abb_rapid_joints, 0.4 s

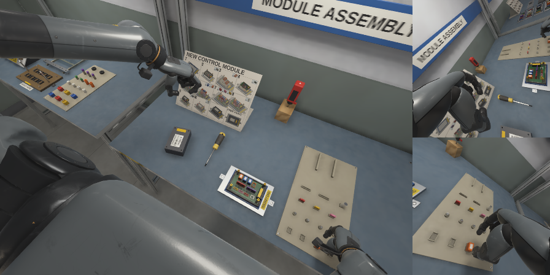R joints -20 60 -41 119 -10 -53 83, 354 -295 945, -7 0 -100, 96 -28 -7, 15, tips 17 25 124, 25 68 125, 6 44 75, -13 40 66. L joints 18 110 -30 126 110 -33 -16, 487 328 1225, 0 0 -100, -76 65 0, 16, tips 18 -24 108, 26 -69 109, 6 -44 75, -13 -40 67. Torso joints 907. Base. Head 29 56. Camera 112 34 1650, 49 27 -83, 48 -88 0
T_ROB_R: MoveAbsJ [-20.2,59.8,-40.7,119.1,-10.3,-53.0,83.1], vmax, fine, tool0;
T_ROB_R: g_MoveTo 14.6;
T_ROB_R: Set_thumb [17.0,24.8,123.7];
T_ROB_R: Set_index [25.4,68.1,125.3];
T_ROB_R: Set_middle [5.6,43.9,75.0];
T_ROB_R: Set_ring [-13.1,39.9,66.1];
T_ROB_L: MoveAbsJ [18.3,109.8,-30.0,125.9,110.3,-33.4,-15.7], vmax, fine, tool0;
T_ROB_L: g_MoveTo 16.4;
T_ROB_L: Set_thumb [17.7,-23.7,107.7];
T_ROB_L: Set_index [26.0,-69.2,109.2];
T_ROB_L: Set_middle [5.6,-43.9,74.7];
T_ROB_L: Set_ring [-13.1,-40.3,66.9];
Set_torso [906.9];
Set_base [0.0,0.0,0.0];
Set_head [28.9,55.7];

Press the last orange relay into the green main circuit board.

T_ROB_R: MoveAbsJ [-19.7,57.7,-42.2,112.4,-13.3,-48.5,85.0], vmax, fine, tool0;
T_ROB_R: Set_thumb [16.8,25.4,123.4];
T_ROB_R: Set_index [25.9,68.1,125.3];
T_ROB_R: Set_middle [5.6,44.2,74.7];
T_ROB_R: Set_ring [-13.4,39.9,65.8];
T_ROB_L: MoveAbsJ [18.3,109.9,-30.0,126.0,110.2,-33.4,-15.5], vmax, fine, tool0;
T_ROB_L: g_MoveTo 16.5;
T_ROB_L: Set_thumb [17.8,-23.3,107.7];
T_ROB_L: Set_index [25.6,-68.6,109.6];
T_ROB_L: Set_middle [5.6,-43.9,74.8];
T_ROB_L: Set_ring [-13.1,-40.2,67.0];
Set_head [28.8,55.7];
